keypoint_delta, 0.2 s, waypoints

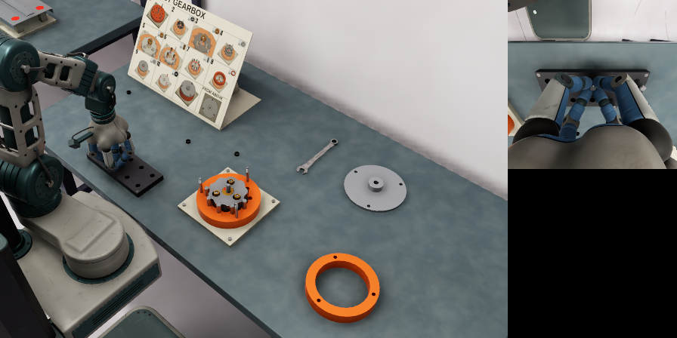R -371 1059 1045, 0 100 0, -6 0 100, 9, tips 0 -14 157, 14 0 158, 0 14 157, -13 0 158. Base. Camera 1966, 0 72 69, 100 0 0

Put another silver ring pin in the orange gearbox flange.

R500500500499500509500500491t500506496i487500493m500487493r514500493 B500500500
